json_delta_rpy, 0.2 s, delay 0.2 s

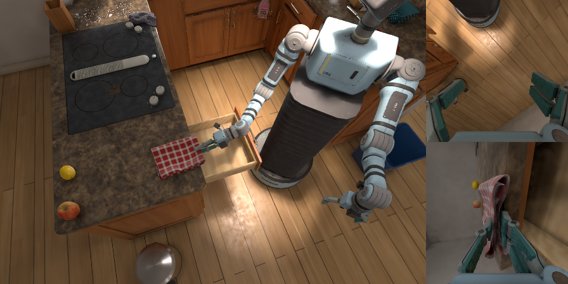R 533 -433 933, 70 -65 -31, -22 21 -95, 15. L 552 212 1028, 0 0 -100, 0 100 0, 120. Camera 923 -159 1970, -39 -20 -90, -45 89 0

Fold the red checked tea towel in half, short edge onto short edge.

{"right": {"position": {"x": -12.1, "y": 11.1, "z": 26.6}, "rotation": {"roll": 2.2, "pitch": 2.4, "yaw": 0.9}, "grip": 0.00}}
